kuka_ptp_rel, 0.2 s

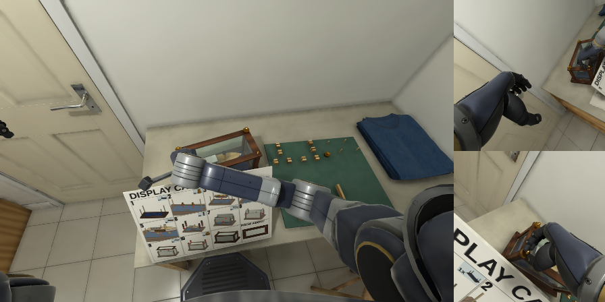R joints 2 34 -69 94 1 -84 55, 424 88 982, 0 0 -100, 97 26 0, 4, tips 3 37 121, 22 50 121, 6 62 125, -10 42 59, -22 40 53. L joints 94 67 -45 101 99 -94 -27, 379 413 1259, 18 -11 -98, -85 49 -21, 66, tips 15 -6 125, 21 -87 125, 4 -87 125, -12 -88 122, -27 -89 109. Torso joints 727. Base. Head -9 56. Camera 103 -7 1576, 54 -8 -83, -15 -99 0

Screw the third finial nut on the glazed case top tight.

R: PTP_REL {A1 -0.08, A2 0.14, A3 0.04, A4 0.00, A5 0.18, A6 -0.04, A7 -0.27}
R: GRIP(10.2)
R: SET_thumb({thumb_x 0.0, thumb_y -3.2, thumb_z 0.6})
R: SET_index({index_x 0.3, index_y 3.3, index_z -0.1})
R: SET_middle({middle_x 0.4, middle_y 3.0, middle_z 0.3})
L: PTP_REL {A1 0.04, A2 -0.07, A3 -0.03, A4 -0.06, A5 -0.02, A6 -0.01, A7 -0.11}
